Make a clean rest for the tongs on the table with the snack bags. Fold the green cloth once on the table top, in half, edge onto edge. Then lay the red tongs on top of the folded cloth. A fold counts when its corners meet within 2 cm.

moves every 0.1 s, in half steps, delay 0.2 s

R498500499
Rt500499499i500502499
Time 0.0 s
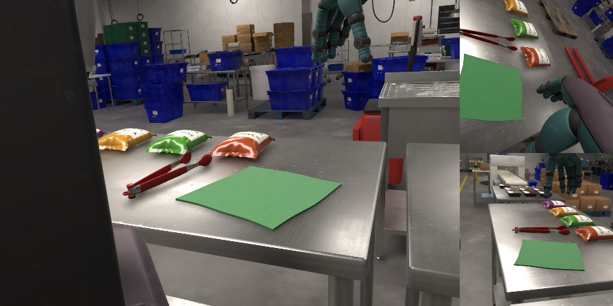C516 R542507405500600500463500593096t515488623i521606624m504606625r487607622l472604602e475444349

Rt500492497i500509496m500505498r500503499
R498498499t498485492i500518489m500512493r500509495l499505497
Rt500480487i500521485m500520486r500516490l499511492
Rt500484487i500515488m500515488r500517488l498518484
Rt499490491i500509491m500510492l499514487
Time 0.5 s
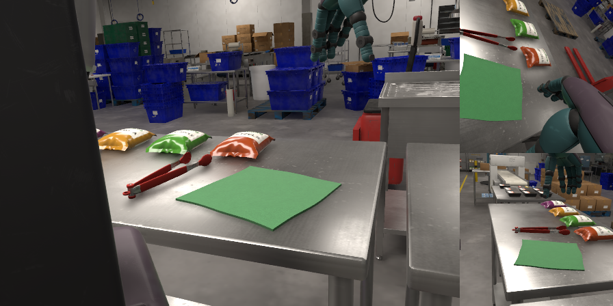C516 R542507405500600500463500593096t514478619i521617619m504614621r487612619l471607601e475444349

Rt500496495m500506495r500507494
Rr500506495l499504495
Ri500501499r500504496
R494512503500496500500m500501499
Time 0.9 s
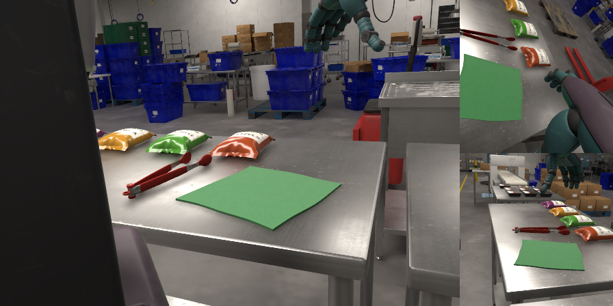C516 R542507405500600500463500593096t514464607i521629607m504629610r487627608l470623586e475444349

R483532511500488500500
R470560522500478500500
R458582532500470500500l500502498
R452600538500464500500
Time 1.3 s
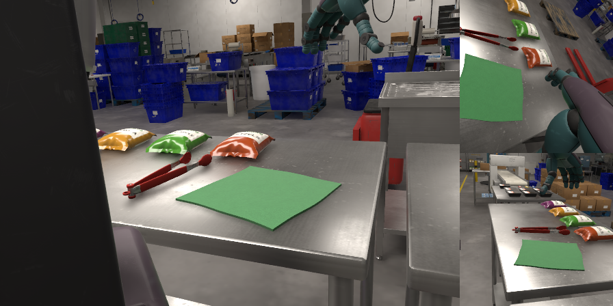C516 R541510406500600500460500592096t515464606i521629607m504630608r487631604l470623585e476444349

R447608540500460500500
R446608541502460501500
R447604540502462501500
R454590534502466501500
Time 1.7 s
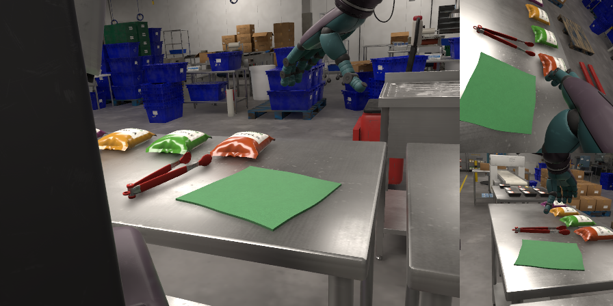C516 R533526412500600500442500581096t515464606i521629607m504630608r487631604l469625583e480447354

R462576528501472498500
R474552518501480498500
R484528509
hold
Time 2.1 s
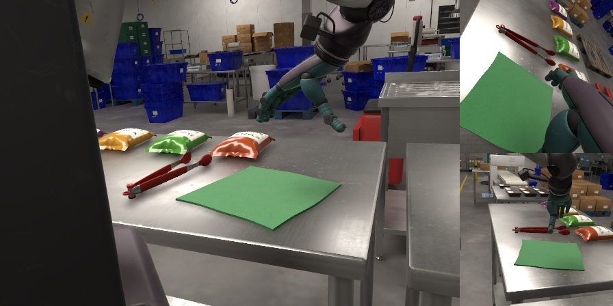C516 R526542418500600500427500569096t515464606i521629607m504630608r487631604l469625583e485450359

hold
hold
hold
hold
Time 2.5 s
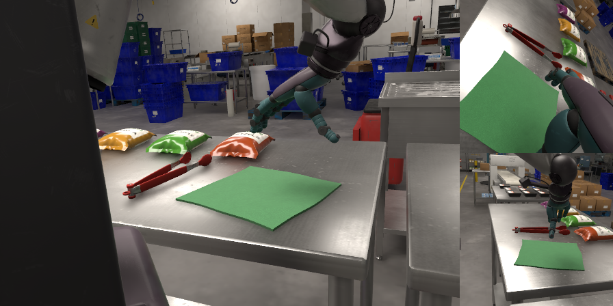C516 R525544419500600500425500566096t515464606i521629607m504630608r487631604l469625583e485450359

hold
R499498497
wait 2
R485516510
R470536522
R450562541
R439578551500498500500
R438586553
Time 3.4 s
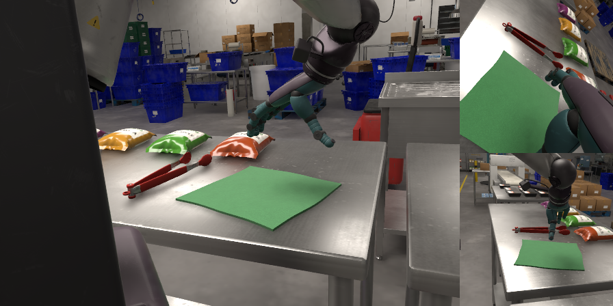C516 R521549422500600500425500567096t515464606i521629607m504630608r487631604l469625583e486451361

R444586545
R461578531
R475568516
R490554506
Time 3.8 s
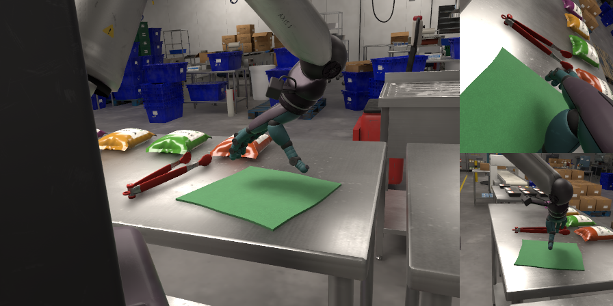C516 R512563430500600500425500566096t515464606i521629607m504630608r487631604l469625583e489455367

R496542500
R498530499
R498522499
hold
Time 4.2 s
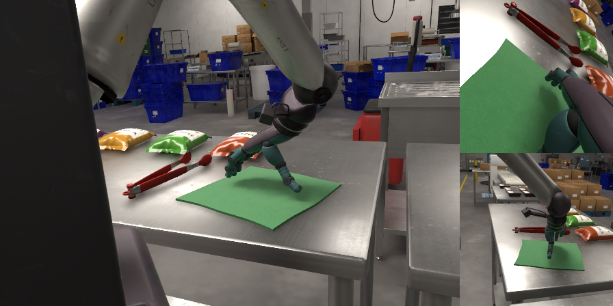C516 R511571431500600500425500566096t515464606i521629607m504630608r487631604l469625583e492458370

hold
R499500497
hold
hold
hold
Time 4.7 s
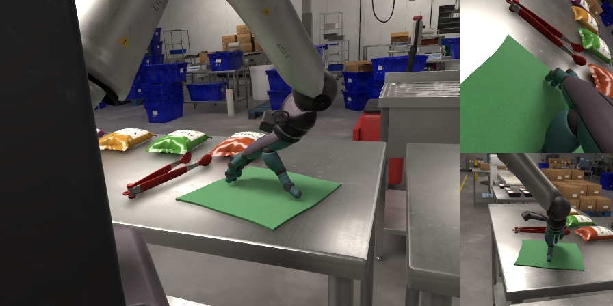C516 R511573431500600500425500566096t515464606i521629607m504630608r487631604l469625583e493459370

hold
R498502499
hold
R498504499
hold
R499502497
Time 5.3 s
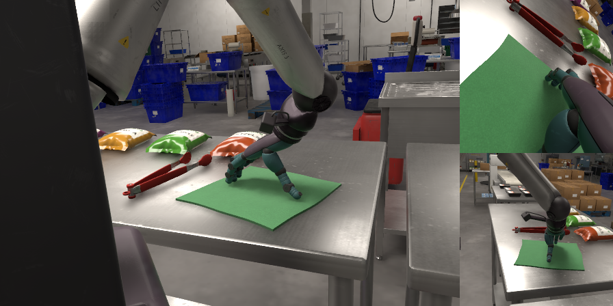C516 R511574432500600500425500566096t515464606i521629607m504630608r487631604l469625583e493459371

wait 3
R498500499
R498502499
hold
R498504499
hold
Rt501500500
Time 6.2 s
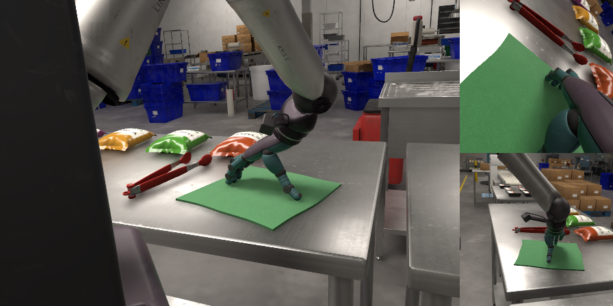C516 R511574432500600500425500566096t515464606i521629607m504630608r487631604l469625583e493459371

hold
Rt501500500
R499502497
hold
Rt500504504i500494505m500494505r500494505l501496505
Rt500512510i500488510m500488510r500488510l502491510
R499504497r500488510l502490510
Rt500511509i500487510m500487510r500488509l502489510
R502510496t500510507i500485509m500485509r500487508l501489509
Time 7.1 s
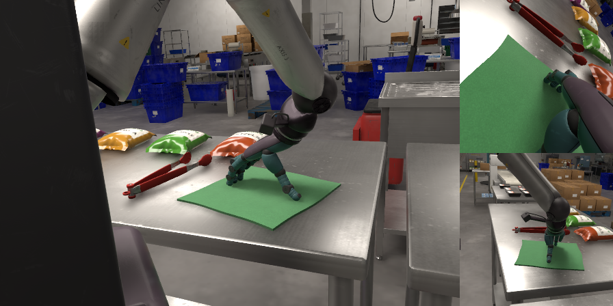C516 R510573432499600501425499566096t515468610i521623614m504626614r487620614l471616594e493459370

R502510496t501510507i500484510m500484509r500487507l500490508
R502510496t501511506i500482509m500483508r500486505l500490507
R503512495t501511506i500482507m500483507r500486503l500489506
R503512495t500511506i500481505m500483505r500488502
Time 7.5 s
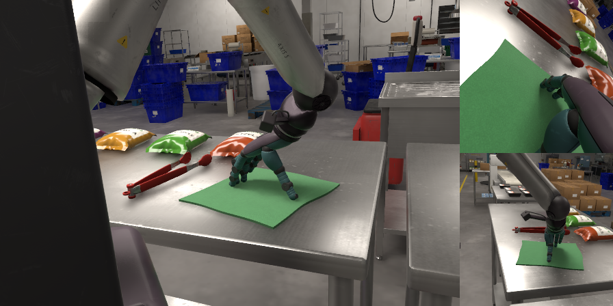C516 R510572432498600503425497566096t515473615i521613621m504617621r487608621l472603603e493459370

R503510495t500513507i500485504m500484504
R503510495t500514507i500500501m500486503r500495500
R503510495495500497500t500518506i501505498m500489502r500496500l500498501
R502510496t500520505m500499500r500496500
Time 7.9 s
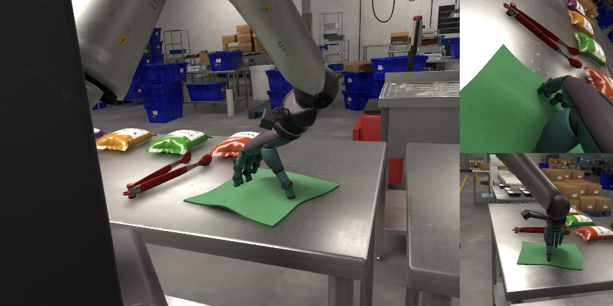C516 R510571432499600503425497566096t515478619i521605624m504608624r487598622l472597606e493458369

R499508497t500519504m500501500
Rt500512505i500497501m500499500r500509500l500507496
R496506498t501522507i499489504m500494502
Rt501535505i499482505m500489502
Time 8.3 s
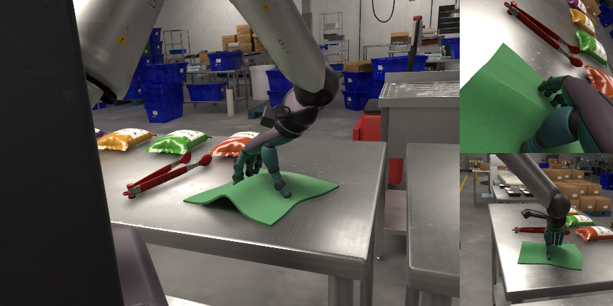C516 R511571431500600501425499566096t514490622i521609622m504610623r487596622l472596606e492458369

Rt502542503i499482504m500489502
R498510499t503541498i500482504m500487502r500495500l500497502
R496510500t504531495i500486503m500491501r500494500l500496503
R496508500t504530489i500481500m500479499r500490500l501493504
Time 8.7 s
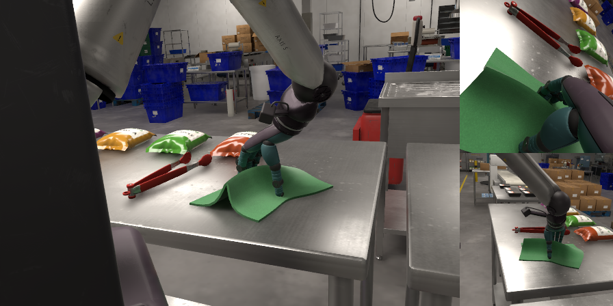C516 R511569431501600500425500566052t514526626i520590628m504595626r487601622l472601604e491457369

Ri500475495m500477498r500482500l501483505
Rt500501497i500483495m500485498r500478500l501479504
Rt498455505i501515497m500512500r500499500l500499500
R498498499500500500500t498444504i501527499m500520501r500510500l500510498
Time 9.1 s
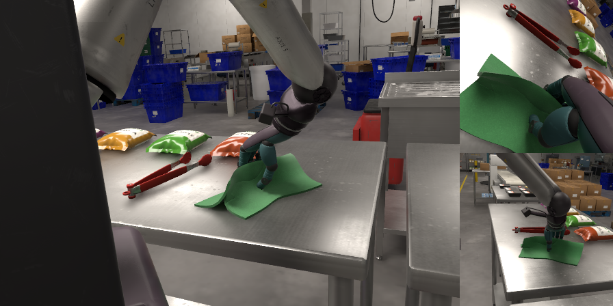C516 R510570432499600501425499566012t517545618i520571625m504574624r487583622l473584609e492458369

R498498499t499456502i501530499m500522501
Rt500473498i501518498m500514500r500506499l500505499
Rt500489498i500500501m500504500
Rt500495499i500493502
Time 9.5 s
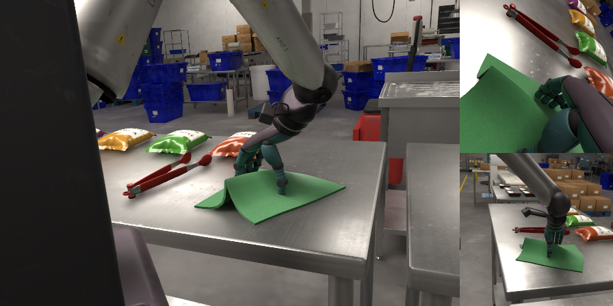C516 R510570432499600501425499566091t515493623i521601624m504597625r487593622l472594607e492458369

Rt500501500i500492502m500497500
Rt500504500m500497500
Rt500506501i500497500m500496500
R498502499t500507501
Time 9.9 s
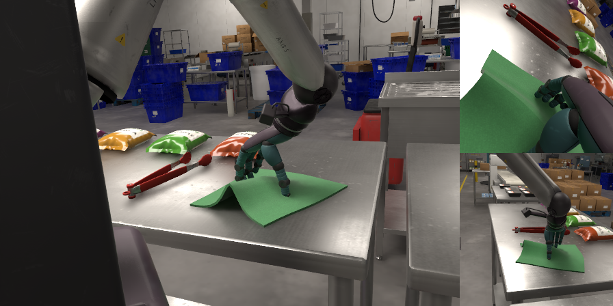C516 R510570432499600501425499566091t515489622i521595626m504597625r487594621l473593608e492458369

R498504499t500508501m500496500
Rt500507501i500498500
Rt500507501
Ri499499500
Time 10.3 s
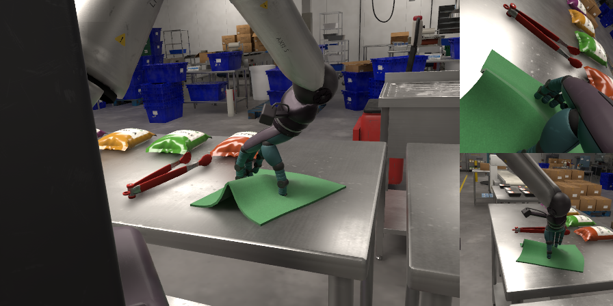C516 R510570432499600501425499566081t515497623i521593625m504594625r487594621l473593608e492458369

Rt500505501m501498501
R499502497t500505501
hold
Rt500505500
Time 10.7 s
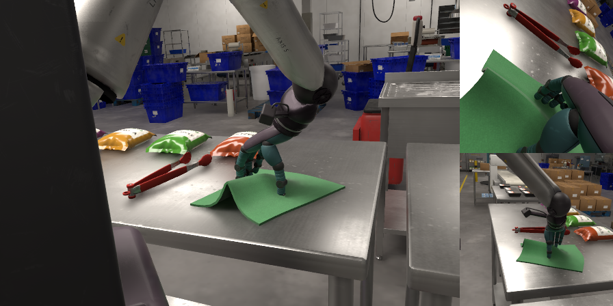C516 R510570432499600501425499566078t515499624i521592625m504593625r487594621l473593608e492458369

R498504499i500501500
Rm500498500
Rt501503501
R498502499i501501500
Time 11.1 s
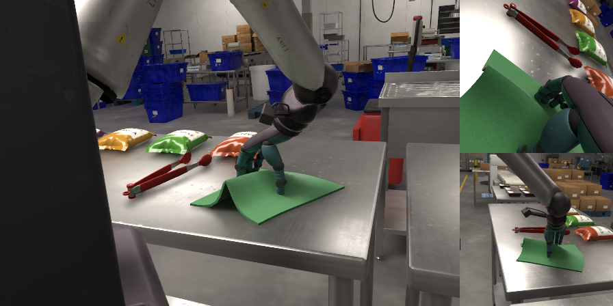C516 R511570432499600501425499566076t515502624i520593625m505593625r487594621l473593608e492458369

Rt501502501
Rm499499500
hold
Rt501501500
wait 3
Rt501500500m500501500
hold
R498504499
hold
hold
Rt500499500
R499502497
hold
R499504497
hold
Rm500501500
R499502497
hold
Rt501498500
Rm500501501
R498504499
hold
hold
R499502497m500502500
Rt500499500
hold
R499504497
hold
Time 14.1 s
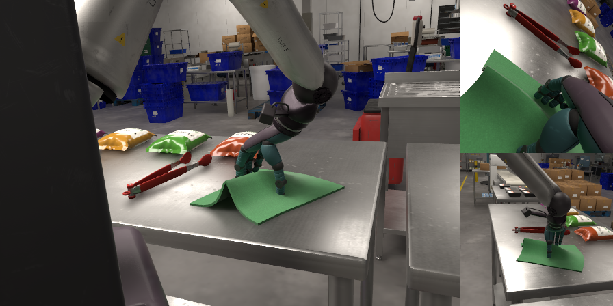C516 R510570432499600501425499566078t515500624i521594625m504594625r487594621l473593608e492458369

hold
R498502499
hold
hold
R499504497
Rm500500499
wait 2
R510478510
R519462519
R516462520m500500501
R508476511t500501500
hold
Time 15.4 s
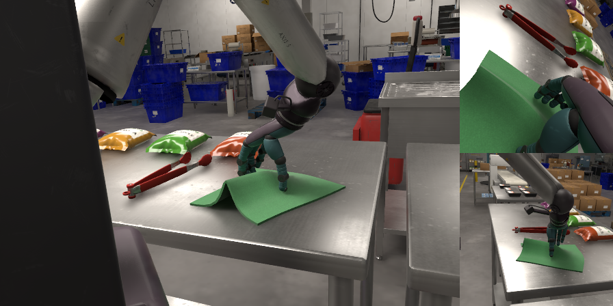C516 R513566434499600501425499566079t515500624i521594625m504594625r487594621l473593608e491457369

Rm500499500
hold
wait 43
R514504499500504500500t500489499i500510500m500511500r500510500l499509496
R529508502500508500500i500508500r500511500l499510495
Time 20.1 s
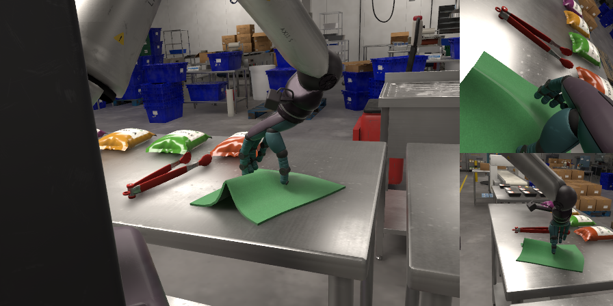C516 R513565435499600501425499566078t515501624i521594625m504593625r487594621l473594608e491457369

R536514501501512498500l500507496
R533516502501512498500i499502500l500503498
R522518501t500499500m500501500
R512518499
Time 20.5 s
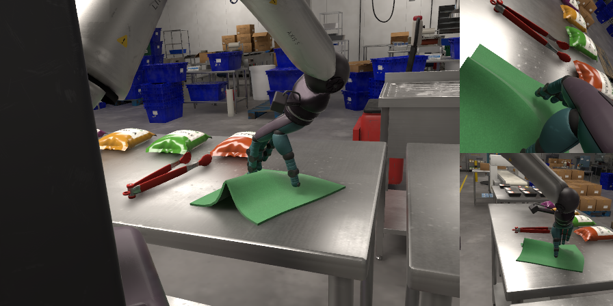C516 R518567435499600501428499570096t515490623i521599626m504604625r487604621l473600605e493459370

R505518498l499504498
R501514498
hold
hold
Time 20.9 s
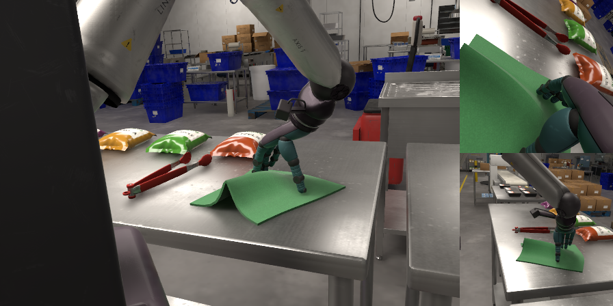C516 R520570435500600501430499571096t515489623i521604624m504604625r487605621l472602604e495461371

hold
Rt500515501i500485501m500488500r500488500l501491504
R498504499
Rt500514501i500487500m500488500r500488500l500492504
R498504499t500512500i500496500m500489500r500490500
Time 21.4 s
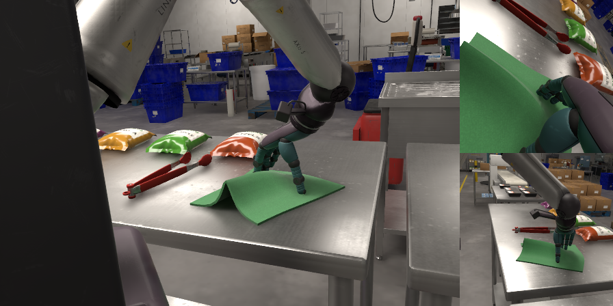C516 R520570435500600501430499571082t515497624i521593626m504596625r487595622l473596606e495461371

Rt500506500i500495500m500495500r500495500l500492502
Rt500506500i500496500m500495500r500495500l500495502
Rt500507500m500498500r500495500l500494501
Rt501522499i500490500m500494500l500495500
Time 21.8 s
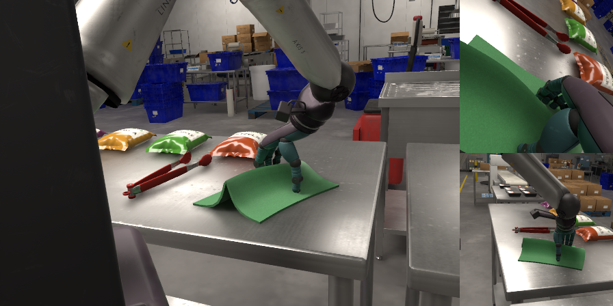C516 R520570435500600501430499571068t515504624i521586625m504588625r487586621l472589609e495461371

Rt502536495i500482499m500491499r500496500
Rt503535493i500481498m500489499r500495500l500496500
Rt502521495i500485498m500490499r500490500l500491500
R499502497t500502500i500492499m500492500r500488500l500488500
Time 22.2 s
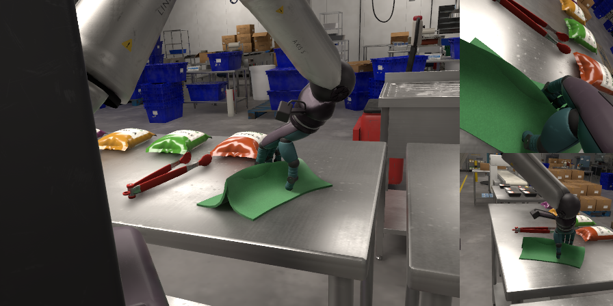C516 R520570436500600501430499571026t516535621i521572625m504579624r487582621l472583609e495461371

Rt498466505i501518501m500510501r500506500l500506500
R498498499t498459505i501524501m500515502r500512500
Rt499467502i501525500m500517501r500512500
R498502499t499480499i500516499m500510500r500504500
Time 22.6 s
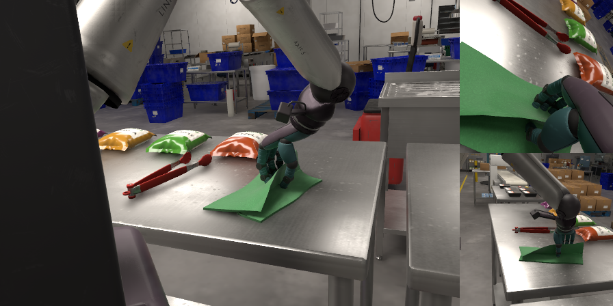C516 R520570435500600501430499571048t515517624i521580625m504581625r487581622l472584610e495461371

Ri500502500
Rt500496500i499494501
Rt500501501i500491501m500500501
Rt500504501m500499501
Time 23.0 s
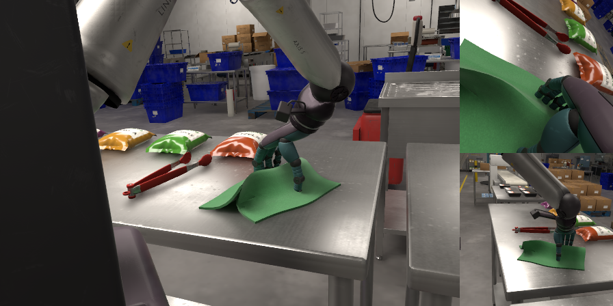C516 R520570436500600501430499571077t515499623i521591625m504590625r487586622l472587609e495461371

Rt500505500i500495500m500498501
R491494491t500507500i500496500m500497500
R483484482t500508500m500496500
R482482479t501507500m500496500
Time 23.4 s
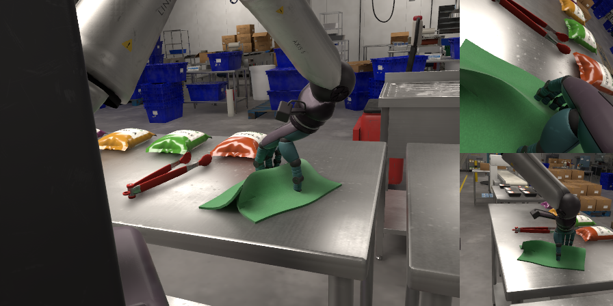C516 R520570435500600501430499571069t514503624i521584625m504589626r487585622l472587609e495461371

Ri500501500
hold
hold
hold
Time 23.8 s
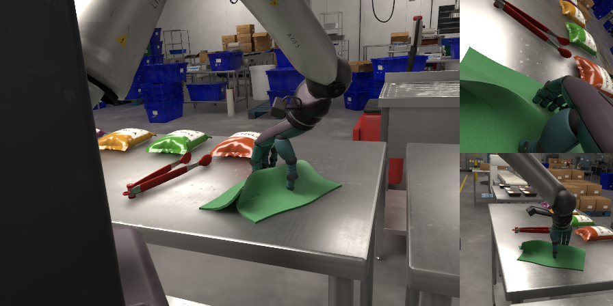C516 R517568433500600501430499571060t515509624i521584625m504585626r487585622l472587609e493458369

hold
R496498498
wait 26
Rt500497501i500503500m500502500r500502500l500503500
hold
Rt500498500
hold
hold
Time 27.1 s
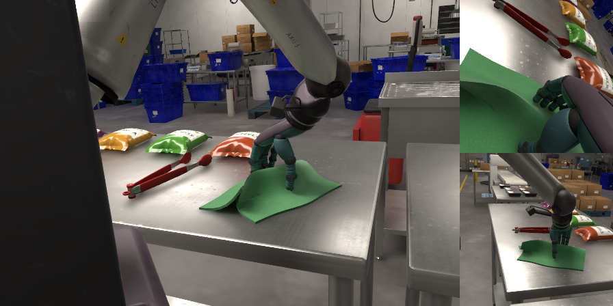C516 R517567433500600501430499571065t515507624i521587625m504587626r487587622l472590609e493458369

hold
Rt500506500i500495500m500495500r500496500l500497500
Rt500513500i500488500m500488500r500488500l500489500
Rt500513500i500488500m500488500l500489500
Rt500511500i500488500m500487499r500488500l500490500
Rt500509500i500488500m500487500r500488500l500489500
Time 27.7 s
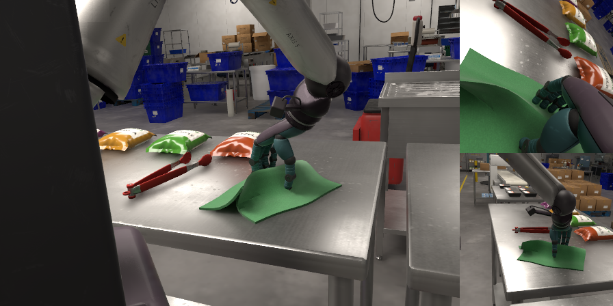C516 R517567433500600501430499571045t515517624i521577625m504577626r487578622l472580609e493458369

Rt500509500i500488500m500487500r500487500l500489500
Rt500509500i500488500m500488500r500487500l500489500
Rt500510500i500494500m500494500r500494500l500495500
Rt500504500i500498500m500499500r500493500l500492500
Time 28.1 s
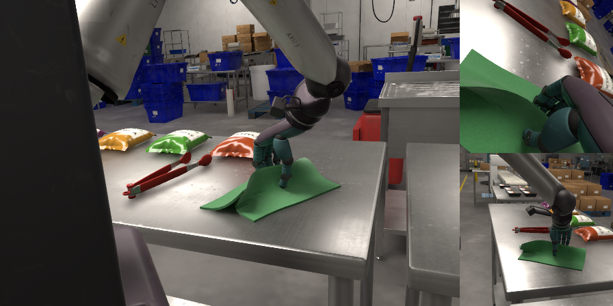C516 R517567433500600501430499571020t515527624i521563626m504562626r487563622l472567610e493458369

Rt501512496i499492497m500496498r500493500l500490500
Rt502524490i499484494m500491496r500492499l501490500
Rt504531485i499480492m501488495
hold
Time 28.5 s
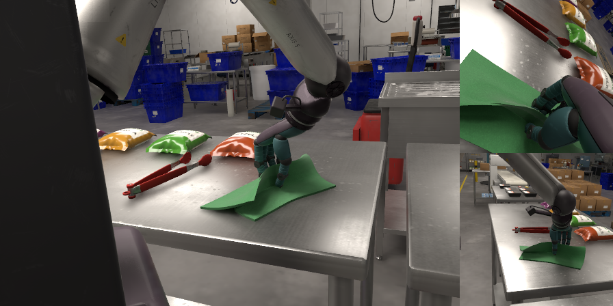C516 R517567433500600501430499571005t515536623i521557624m504556624r487555622l472556610e493458369

hold
Rt503525489i498484494m500492497r501496499l500499500
Rt502521492i497486495m500493498l500498500
Rt501517494i497488496r501495499
Rt500512496i498490497m500495499r500495499l500498500
